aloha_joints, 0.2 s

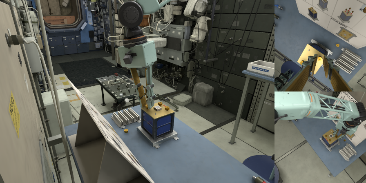R joints 21 55 67 4 68 -48, 899 -309 976, -13 13 -98, 41 -90 -17, 25. Torso joints 152. Camera 1262 250 1327, -45 -79 -42, -87 50 -1
[0.368, 0.954, 1.176, 0.078, 1.182, -0.835, 0.14, 0.152]

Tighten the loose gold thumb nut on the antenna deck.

[0.367, 0.953, 1.178, 0.076, 1.181, -1.180, 0.14, 0.152]
